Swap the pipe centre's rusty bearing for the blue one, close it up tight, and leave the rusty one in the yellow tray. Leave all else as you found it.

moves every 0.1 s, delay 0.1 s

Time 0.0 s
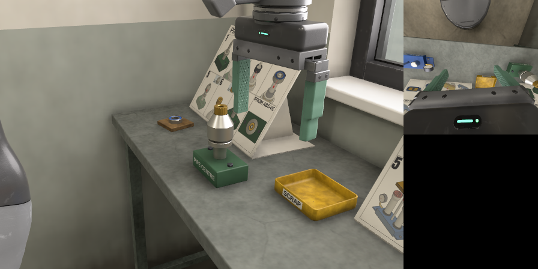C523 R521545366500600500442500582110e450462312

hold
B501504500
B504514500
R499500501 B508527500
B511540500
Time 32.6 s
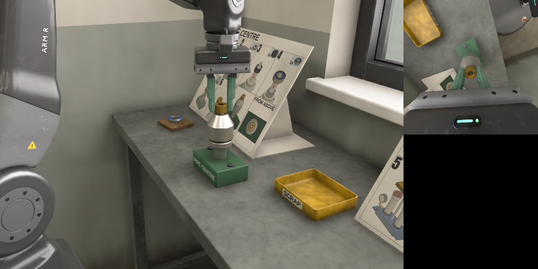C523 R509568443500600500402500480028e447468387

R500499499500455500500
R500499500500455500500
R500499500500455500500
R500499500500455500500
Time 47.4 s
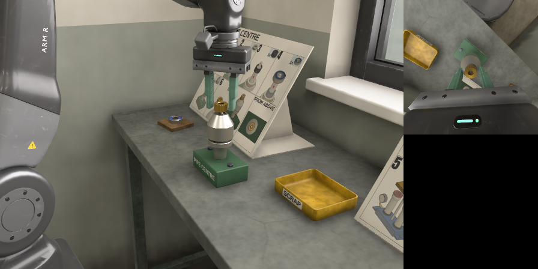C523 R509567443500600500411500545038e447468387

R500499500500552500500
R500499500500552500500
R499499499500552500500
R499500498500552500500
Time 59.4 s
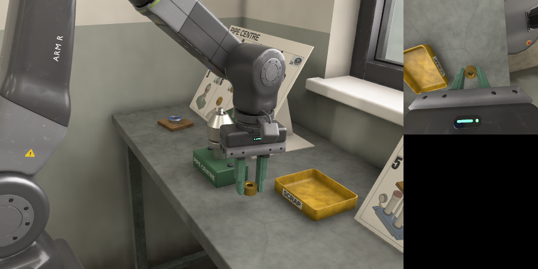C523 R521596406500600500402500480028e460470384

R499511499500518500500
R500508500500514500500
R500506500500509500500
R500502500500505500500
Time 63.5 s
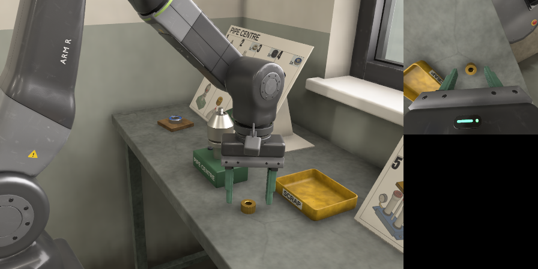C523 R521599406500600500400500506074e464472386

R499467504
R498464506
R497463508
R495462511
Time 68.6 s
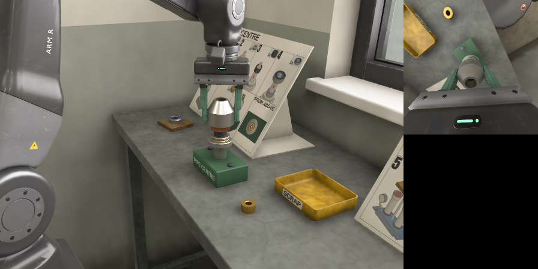C523 R509573443500600500400500506058e449468389

R500486500
R500486499
R500486498
R500486499
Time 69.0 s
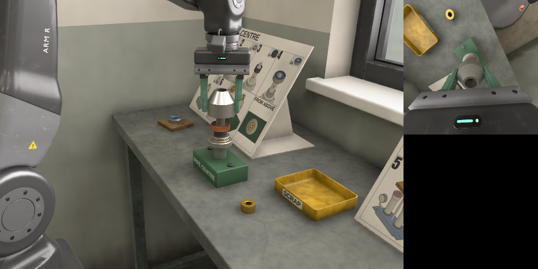C523 R509568443500600500400500506058e448468388

R500487500
R500488500
R499490499
R499492499
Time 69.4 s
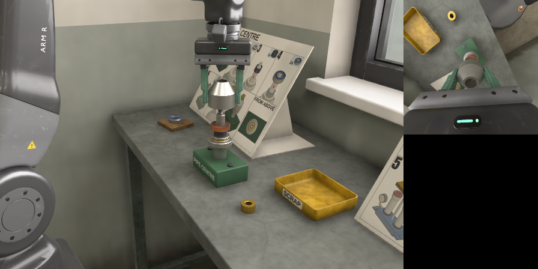C523 R509562443500600500400500506058e446467386

R499493499
hold
hold
hold
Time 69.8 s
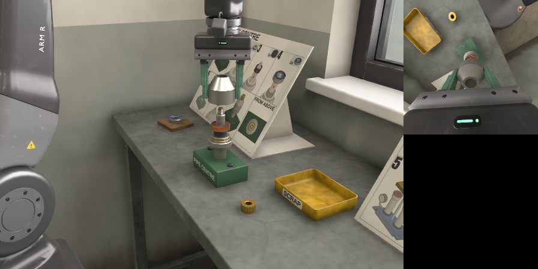C523 R509561443500600500400500506058e446467386

R496498503
R493497507
R489497512
R486497516
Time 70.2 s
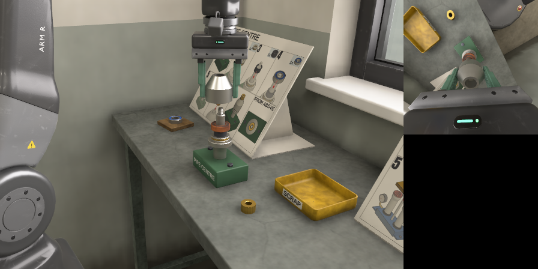C523 R507561446500600500400500506058e446467386

R483498521
R482498525
R481500526
R481502525
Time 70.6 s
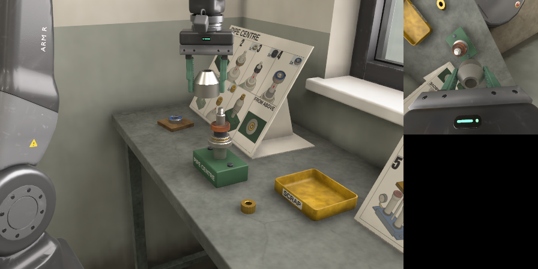C523 R500561457500600499400500506058e444468391

R481504525
R481506525
R482512523
R484516521
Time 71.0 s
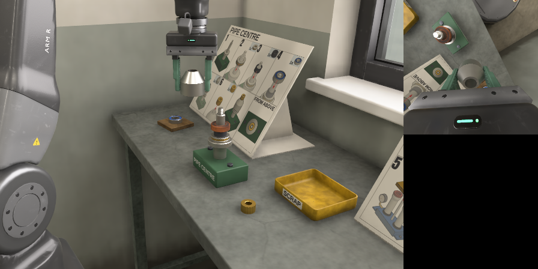C523 R493564467500600499400500506058e444469396

R485521517
R487523514
R491527511
R493529509
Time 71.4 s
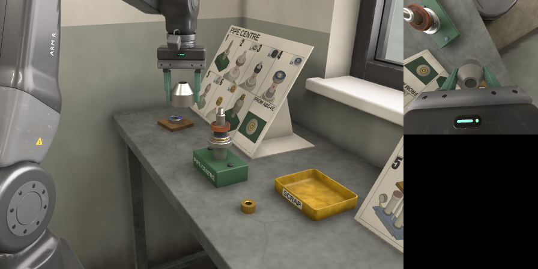C523 R487574474500600499400500506058e444472403

R495530506
R496529504
R497529502
R497529500
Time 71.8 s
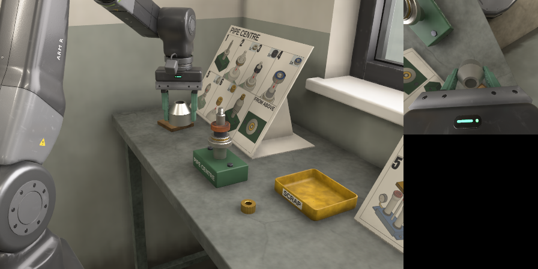C523 R485590478500600500400500506058e446478413

R498526499
R499521499
R500516499
R500511499
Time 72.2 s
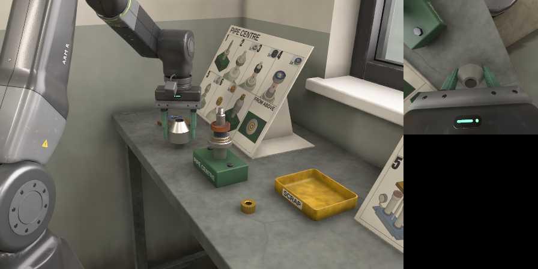C523 R485599478500600500400500506058e447480417

R500506499
R500503499
R500502499
R500502499
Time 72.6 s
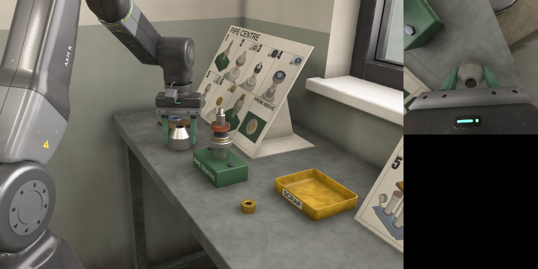C523 R485603478500600500400500506058e448482420

R500501499
hold
R499499498
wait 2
R500501499500500500518
R500501499
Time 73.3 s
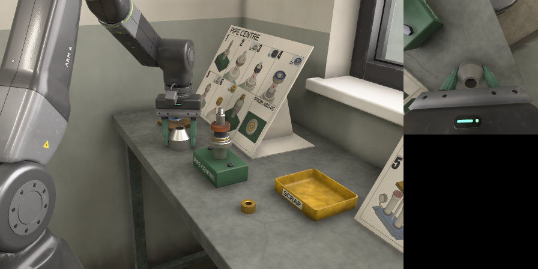C523 R485604478500600500400500506058e448483420

hold
hold
hold
hold
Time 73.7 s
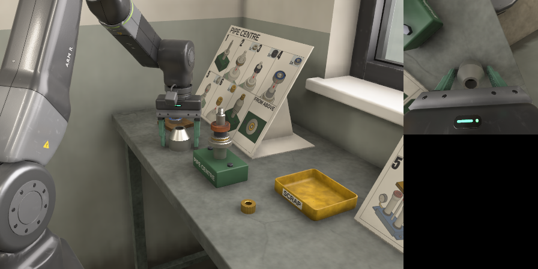C523 R485604478500600500400500506076e448483421

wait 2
R500494499
R500488498
R500481498
R500475498
R501469497
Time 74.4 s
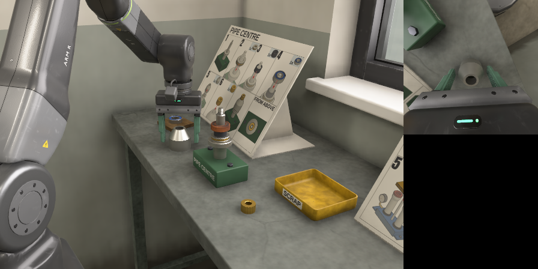C523 R485600478500600500400500506076e448481418

R503465495
R504462493
R505460491500500500484
R507459489
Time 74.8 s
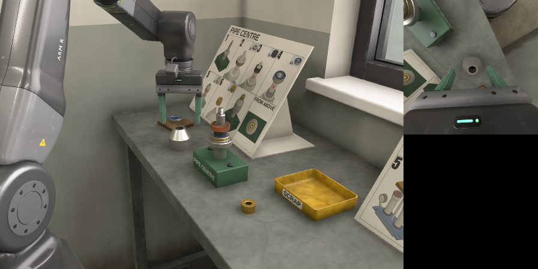C523 R486586476500600500400500506076e445476411

R509461486
R510463483
R512465481
R514468479
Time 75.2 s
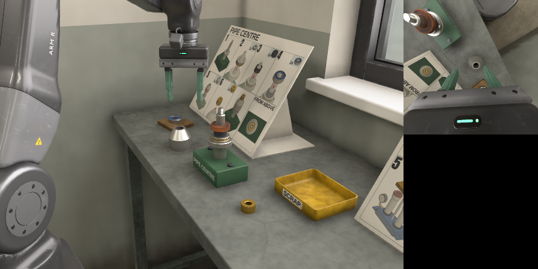C523 R489569471500600500400500506060e444471401

R515472478
R518477474
R520483471
R522492469
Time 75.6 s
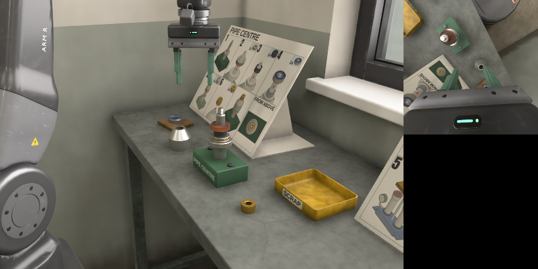C523 R497557460500600500400500506060e443468390

R523501469
R521514472
R516524476
R511531482
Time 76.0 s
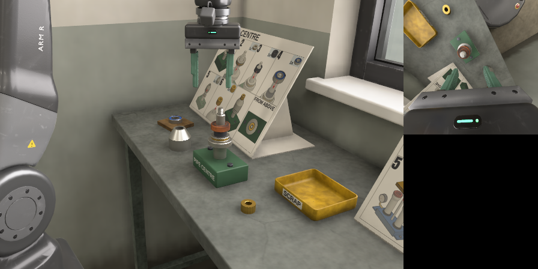C523 R505558449500600500400500506060e445467387

R508533487
R504531492
R502526496
R501519498
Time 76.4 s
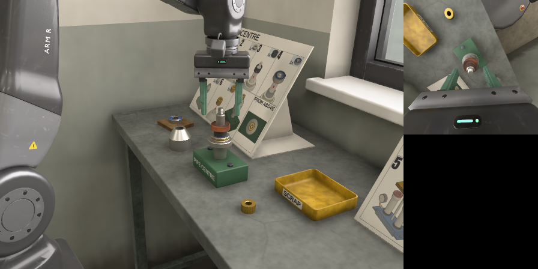C523 R509572443500600500400500506060e449468389

R500513499
R499507499
hold
hold
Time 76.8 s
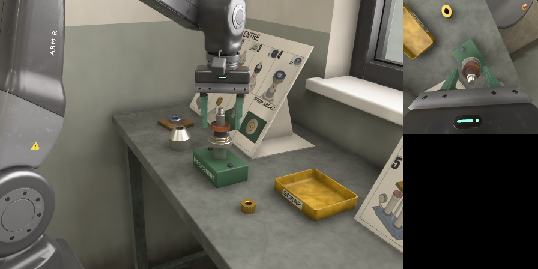C523 R509578443500600500400500506060e451469392

hold
R499499499
R499499499500500500460
R499499499500500500460
R499499499500500500460
hold
R499499499500500500460
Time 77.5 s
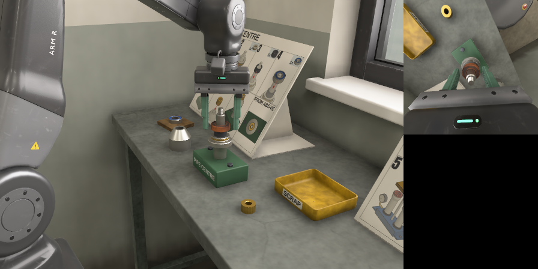C523 R509578443500600500400500506043e451469392

R500499500500500500490
R500499500500500500490
R500499499501500500490
hold
hold
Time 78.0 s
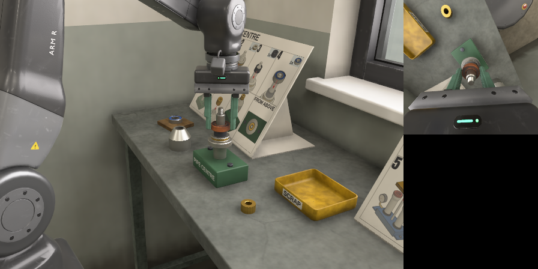C523 R509578443500600500400500506041e451469391

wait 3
R499498500
R499496500
R499494500
R500492500
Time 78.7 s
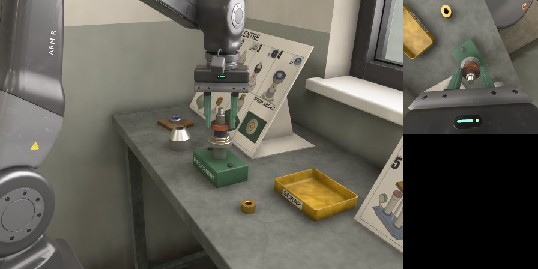C523 R509577443500600500400500506041e450469391

R500491500
R500490500
R500489500
R500489500
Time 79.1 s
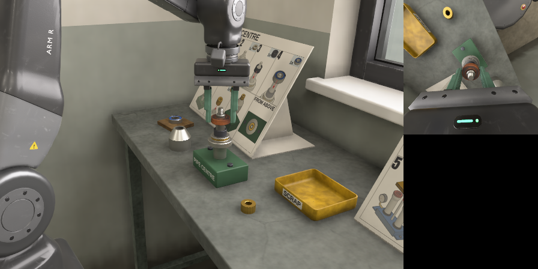C523 R509573443500600500400500506041e449468389

R500489500
R500489499
R499489499
R499490499
